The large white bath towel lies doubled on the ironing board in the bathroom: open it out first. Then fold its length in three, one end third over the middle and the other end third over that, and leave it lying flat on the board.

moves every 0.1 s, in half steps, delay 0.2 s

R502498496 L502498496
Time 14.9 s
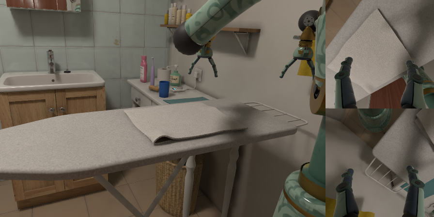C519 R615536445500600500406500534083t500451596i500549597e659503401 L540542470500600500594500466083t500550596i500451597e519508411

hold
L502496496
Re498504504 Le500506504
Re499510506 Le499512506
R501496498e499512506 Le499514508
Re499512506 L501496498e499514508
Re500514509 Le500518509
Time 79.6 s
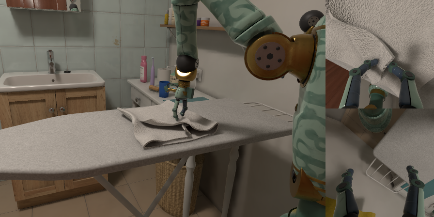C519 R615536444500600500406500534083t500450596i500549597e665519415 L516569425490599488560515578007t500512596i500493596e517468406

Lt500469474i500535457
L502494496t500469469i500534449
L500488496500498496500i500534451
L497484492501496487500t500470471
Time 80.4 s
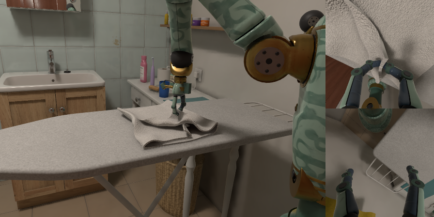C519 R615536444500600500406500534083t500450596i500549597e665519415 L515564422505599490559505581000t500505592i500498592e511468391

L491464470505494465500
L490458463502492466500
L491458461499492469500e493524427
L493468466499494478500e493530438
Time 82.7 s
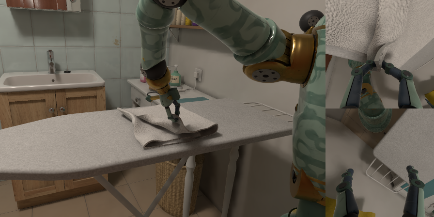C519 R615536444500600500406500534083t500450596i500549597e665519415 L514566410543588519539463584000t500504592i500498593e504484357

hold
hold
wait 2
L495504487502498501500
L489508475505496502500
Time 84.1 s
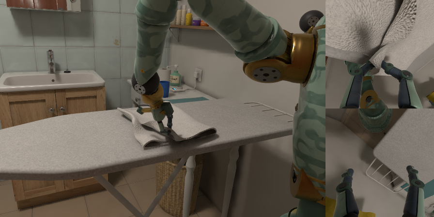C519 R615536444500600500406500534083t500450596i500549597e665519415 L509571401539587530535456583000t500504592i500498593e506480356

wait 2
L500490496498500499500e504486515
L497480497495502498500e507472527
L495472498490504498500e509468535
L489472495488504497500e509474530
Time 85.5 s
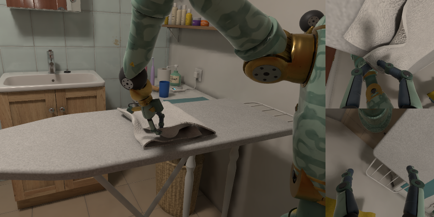C519 R615536444500600500406500534083t500450596i500549597e665519415 L503570397542588521536462585000t500504592i500498593e506479360

hold
hold
hold
hold
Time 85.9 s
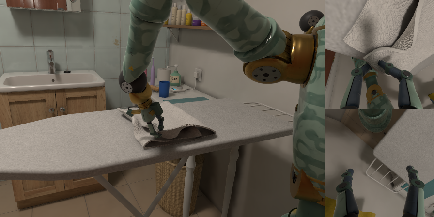C519 R615536444500600500406500534083t500450596i500549597e665519415 L503571397542588521536462585000t500504592i500498593e505480360

Lt500475477i500534455
Lt500483488i500528473
Lt500506502i500509494
Lt500524505i500479504
Lt500527504i500470503
Lt500525501i500467501
Lt500510500i500482500
Lt500501500i500495500
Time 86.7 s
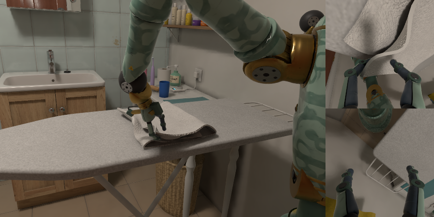C519 R615536444500600500406500534083t500450596i500549597e665519415 L503571397542588521536462586044t500530597i500474597e505480360

Li500501500
hold
L502498496t500499500
L499494493496500500500
L494484489488502501500
L490464483478502501500
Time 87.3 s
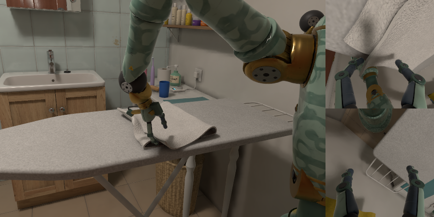C519 R615536444500600500406500534083t500450596i500549597e665519415 L503570396542588521536463586050t500531597i500469597e506479360

L488446482472504503500
L486446496479510508500e527448558
L484456517491516511500e525454572
L479468548501522513500e512478551
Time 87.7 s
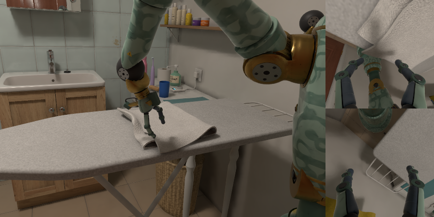C519 R615536444500600500406500534083t500450596i500549597e665519415 L500562393540591505539478589050t500531597i500470597e510469369

L473476571506526516500e493504516
L469484580508526517500e477522503
L466490581508526517500e470534504
L470494572508528517500e470536509
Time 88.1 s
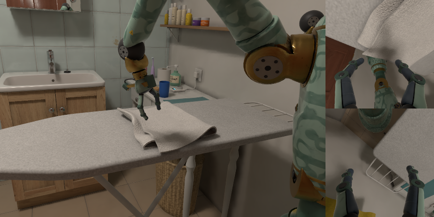C519 R615536444500600500406500534083t500450596i500549597e665519415 L495556406530595499556483581050t500531597i500470597e510468375

L476498564510528517500e473532512
L478500560510526517500e479526522
L477500557510528517500e485520533
L477502557508528517500
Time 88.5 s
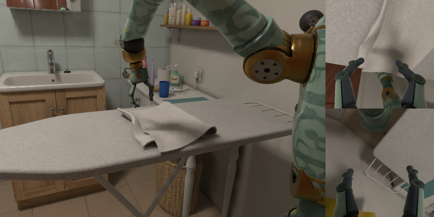C519 R615536444500600500406500534083t500450596i500549597e665519415 L488555422517598500574487566050t500531597i500470597e504475378

L478506558508528517500
L476508559510528517500
L477510557510526517500
L482510545507522514500
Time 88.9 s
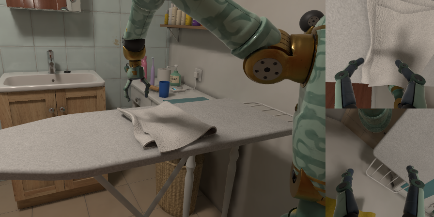C519 R615536444500600500406500534083t500450596i500549597e665519415 L482556435505600504587494548050t500531597i500470597e502480386

L489508530505516509500
L493502515
L498498504502502501500
hold
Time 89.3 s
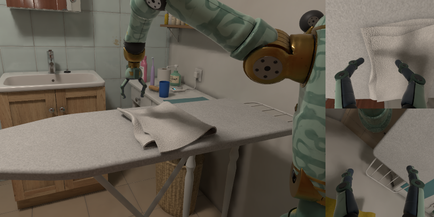C519 R615536444500600500406500534083t500450596i500549597e665519415 L478559445497600508594500535050t500531597i500470597e500483390

hold
L520504504502500496500
L538510513504498491500
L547518517507496484500
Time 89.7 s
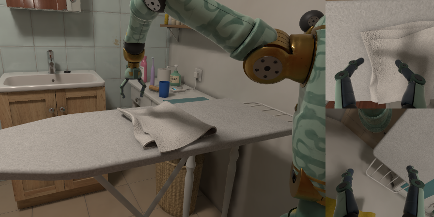C519 R615536444500600500406500534083t500450596i500549597e665519415 L480559446498600509594499535050t500531597i500470597e500484391

L549530517509496480500
L538544513509496480500
L525552507507498479500
L512540503506498487500
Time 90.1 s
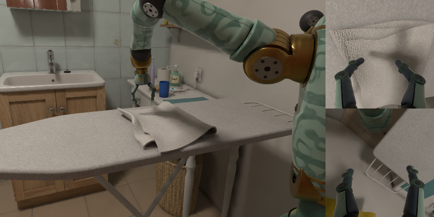C519 R615536444500600500406500534083t500450596i500549597e665519415 L489565450510599514592486537050t500531597i500470597e499487392

L503524499
L502510496500500500500
L502502496
hold
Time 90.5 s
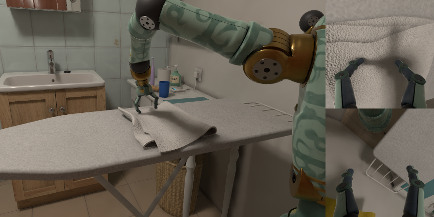C519 R615536444500600500406500534083t500450596i500549597e665519415 L491573451517597517590478537050t500531597i500470597e496493393

hold
L498500504
L495500511
L492498518
L489498524
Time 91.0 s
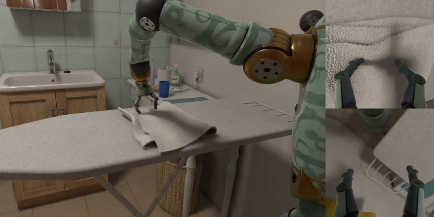C519 R615536444500600500406500534083t500450596i500549597e665519415 L490573452517597517590478537050t500531597i500470596e496494394

L491500520i500499501
L492498514
L495498506
hold
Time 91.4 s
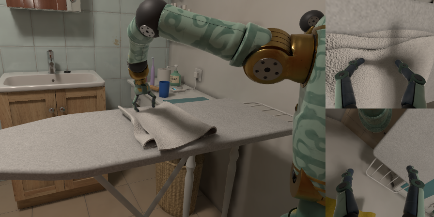C519 R615536444500600500406500534083t500450596i500549597e665519415 L488573457517597517590478537049t500531597i500470597e496498397

hold
L501492498
L501482498502502501500i500498500
L503468499502510501500
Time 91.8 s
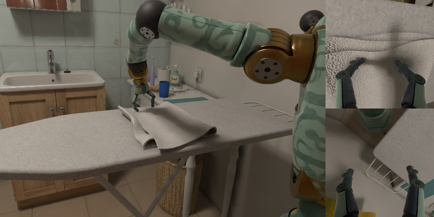C519 R615536444500600500406500534083t500450596i500549597e665519415 L488572457517597517590478537049t500531597i500470597e496498397

L501460498501520503500i500499500
L500472496503540508500i500501500
L498488495506560511500
L496496494506568511500
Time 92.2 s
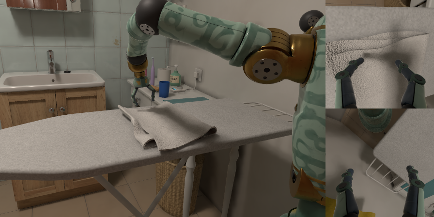C519 R615536444500600500406500534083t500450596i500549597e665519415 L487566457517597515596480521051t500531597i500469597e496496396

L494500493506570511500
L493500490506570511500
L491500490508568512500
L488500488508568512500
